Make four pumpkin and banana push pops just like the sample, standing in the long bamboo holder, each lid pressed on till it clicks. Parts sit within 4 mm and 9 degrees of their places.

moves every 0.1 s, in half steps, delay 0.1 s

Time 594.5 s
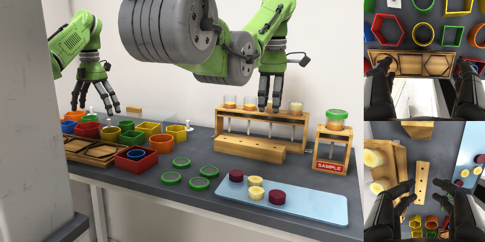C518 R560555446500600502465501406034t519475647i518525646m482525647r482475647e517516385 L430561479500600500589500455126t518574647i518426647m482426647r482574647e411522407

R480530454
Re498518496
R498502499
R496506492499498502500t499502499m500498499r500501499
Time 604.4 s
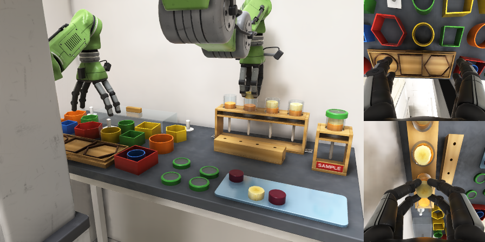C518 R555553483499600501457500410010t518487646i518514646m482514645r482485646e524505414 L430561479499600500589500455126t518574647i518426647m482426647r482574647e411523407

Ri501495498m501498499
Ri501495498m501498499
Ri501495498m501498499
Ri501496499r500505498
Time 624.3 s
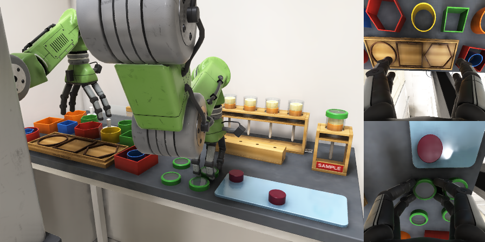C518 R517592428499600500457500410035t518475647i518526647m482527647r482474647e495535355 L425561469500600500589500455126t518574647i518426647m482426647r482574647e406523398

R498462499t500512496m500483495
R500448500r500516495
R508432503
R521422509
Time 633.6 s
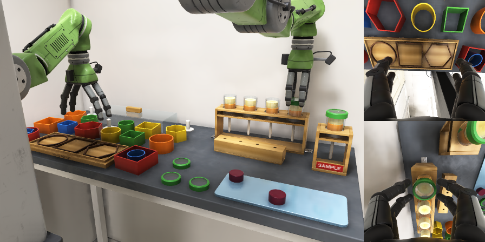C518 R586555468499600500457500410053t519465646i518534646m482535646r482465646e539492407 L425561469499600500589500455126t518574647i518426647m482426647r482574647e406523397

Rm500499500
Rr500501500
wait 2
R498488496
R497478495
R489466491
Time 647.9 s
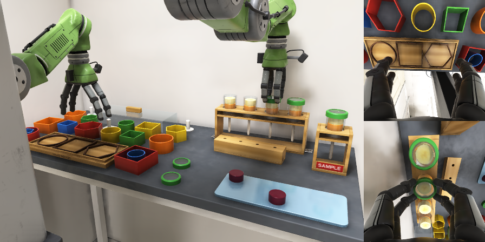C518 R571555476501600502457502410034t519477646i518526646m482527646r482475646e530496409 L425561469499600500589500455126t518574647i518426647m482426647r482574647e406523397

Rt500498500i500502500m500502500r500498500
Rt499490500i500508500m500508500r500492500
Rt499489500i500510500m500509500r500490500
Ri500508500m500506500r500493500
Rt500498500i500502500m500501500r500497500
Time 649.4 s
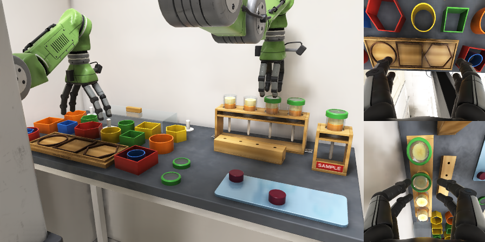C518 R567549474501600502457502410052t519466646i518534646m482534646r482466646e528497408 L425561469499600500589500455126t518574647i518426647m482426647r482574647e406523397

R418504446
R413512442
R416520442498500503500
R419528444
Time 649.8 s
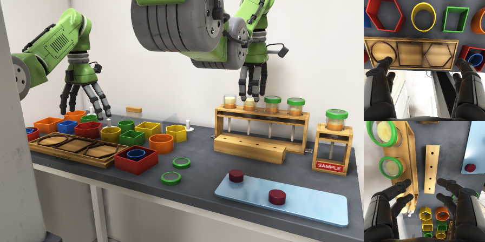C518 R550550462501600503457503410052t519466646i518534646m482534646r482466646e517508396 L425561469499600500589500455126t518574647i518426647m482426647r482574647e406523397

R421536445
R419540444
R420540443
R420540443
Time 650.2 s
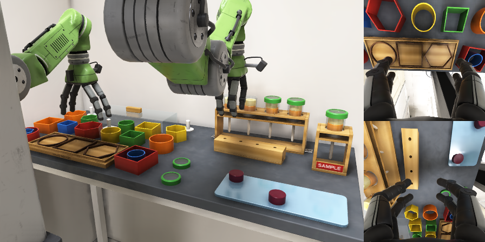C518 R533558450501600502457503410052t519466646i518534646m482534646r482466646e507518382 L425561469499600500589500455126t518574647i518426647m482426647r482574647e406523398

R420540443
R422538444
R424536445496500502500
R422534444
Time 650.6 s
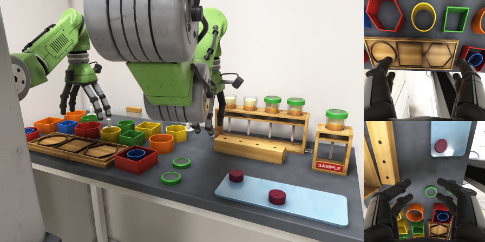C518 R516566438501600502457502410052t519466646i518534646m482534646r482466646e498526368 L425561469500600500589500455126t518574647i518426647m482426647r482574647e406523398

R422536444
R425540444
R433544450e490514441 Le500502500
R444548458500498503500
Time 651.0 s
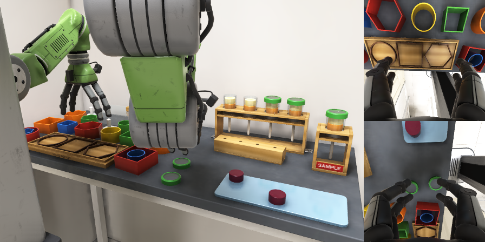C518 R499574426501600501457501410052t519466646i518534646m482534646r482466646e494531353 L425561469499600500589500455126t518574647i518426647m482426647r482574647e406523398

R461552472
R481552485
R493540492
R498524496
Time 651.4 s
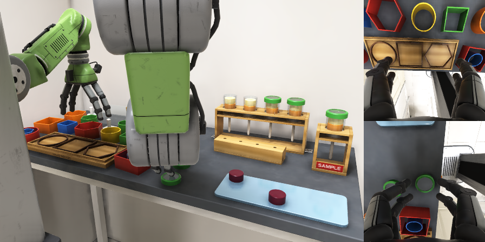C518 R492586421500600501457500410052t519466646i518534646m482534646r482466646e493534345 L425561469499600500589500455126t518574647i518426647m482426647r482574647e406524398

R501510498
hold
hold
hold
R498502499
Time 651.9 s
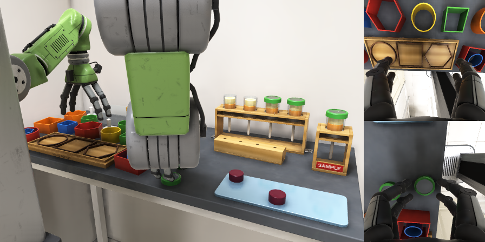C518 R492588421499600501457500410052t519466646i518534646m482534646r482466646e493534345 L425561469500600500589500455126t518574647i518426647m482426647r482574647e406524398

R498506499
R500510497
R498512496
R497514498
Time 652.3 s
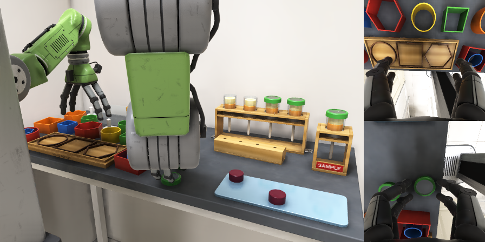C518 R492589421499600501457500410052t519466646i518534646m482534646r482466646e493535345 L425561469500600500589500455126t518574647i518426647m482426647r482574647e406524398

R497514498500500500500
R500510497
R500506497
R500504497
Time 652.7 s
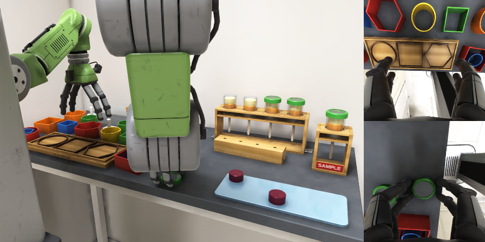C518 R491592421499600500457500410052t519466646i518534646m482534646r482466646e493535344 L425561469500600500589500455126t518574647i518426647m482426647r482574647e406524398

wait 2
Rt500502500i500498500m500498500r500502500
Rt500505500i500496500m500495500r500505500
Ri500496500
Rt500505500i500496500r500504500
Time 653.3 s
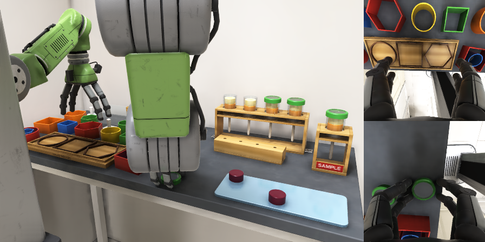C518 R491593420499600500457500410049t519468646i518532646m482533646r482468646e493535344 L425561469500600500589500455126t518574647i518426647m482426647r482574647e406524398

Rt500505500i500496500m500495500r500504500
Rt500505500i500496500r500504500
Rt500505500i500496500m500496500r500504500
Rt500502500i500496500m500499500r500504500
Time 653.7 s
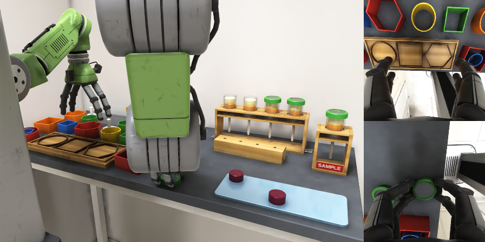C518 R491593420499600500457500410038t519474646i518528646m482529646r482473646e493535344 L425561469500600500589500455126t518574647i518426647m482426647r482574647e406524398

Ri500497500m500497500r500502500
Rt500506498i500491498m500490498r500508498
Rt500510497i500484496m500484496r500515496
Rt500512496i500483495m500483495r500516495
Rr500516495
R498498499
R498492499t499510497
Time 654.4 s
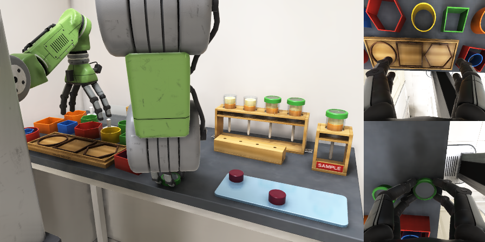C518 R491593420499600501457500410032t519477646i518525646m482526646r482475646e493535344 L425561469500600500589500455126t518574647i518426647m482426647r482574647e406524398

R500482500
R500466497
R502450497
R508436503
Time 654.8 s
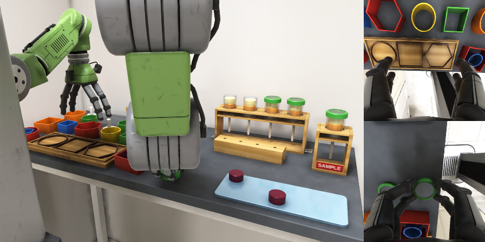C518 R491587420499600501457500410032t519477646i518525646m482526646r482475646e493535344 L425561469499600500589500455126t518574647i518426647m482426647r482574647e406524398

R516426512
R535430530
R551438548
R560448557
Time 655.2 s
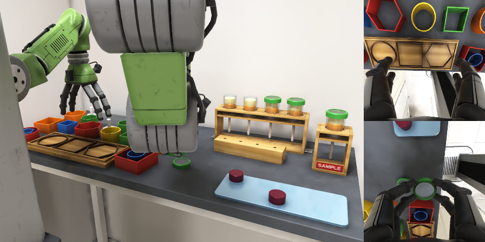C518 R497572425499600501457501410032t519477646i518525646m482526646r482475646e493531350 L425561469500600500589500455126t518574647i518426647m482426647r482574647e406524398

R560454560
R559456561
R560456560
R561458558
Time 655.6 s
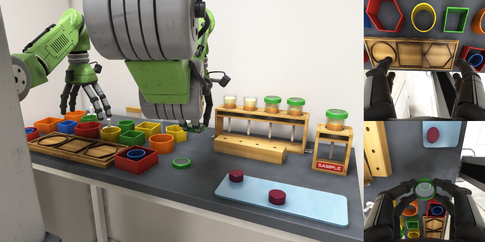C518 R510562439499600500457500410032t519477646i518525646m482526646r482475646e496524366 L425561469500600500589500455126t518574647i518426647m482426647r482574647e406524398

R564460558
R564460558
R566458559
R564460561
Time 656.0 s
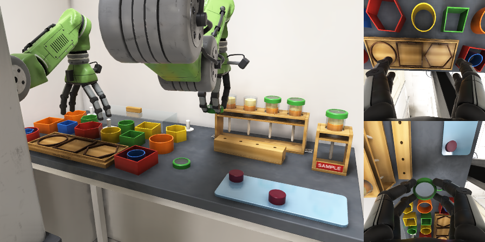C518 R524554453499600500457499410032t519477646i518525646m482526646r482475646e503516381 L425561469500600500589500455126t518574647i518426647m482426647r482574647e406524398

R564462561
R562468564
R564474568
R565480566
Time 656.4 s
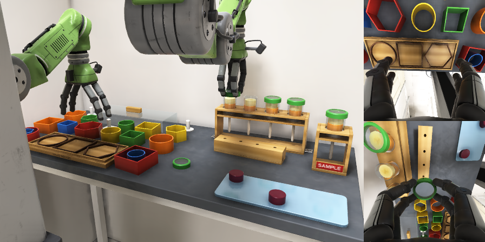C518 R539546467499600499457499410032t519477646i518525646m482526646r482475646e511506397 L425561469499600500589500455126t518574647i518426647m482426647r482574647e406524398

R562488564
R555498556
R545508546
R528522529
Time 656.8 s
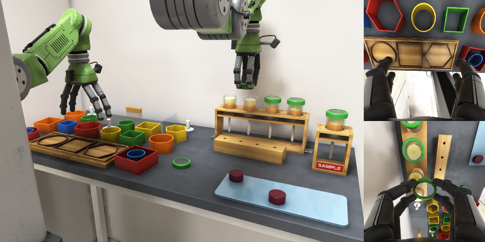C518 R552545481498600499457498410032t519477646i518525646m482526646r482475646e521496411 L425561469499600500589500455126t518574647i518426647m482426647r482574647e406524398

R513530513
R503528502
R498518499
R497510498
